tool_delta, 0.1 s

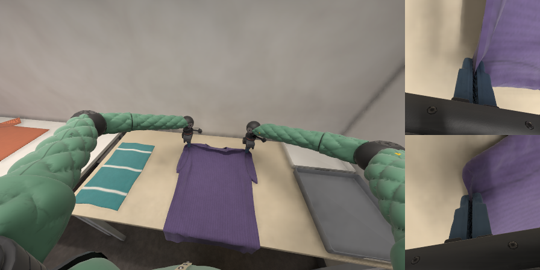R 321 737 665, -1 100 -3, -13 -3 -99, 3. L -101 734 720, 0 100 -3, -14 -3 -99, 3. Base. Camera 822, 0 66 75, 100 0 0

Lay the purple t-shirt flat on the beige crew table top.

R500482506500500500498 L500482507500499500497 B500500500
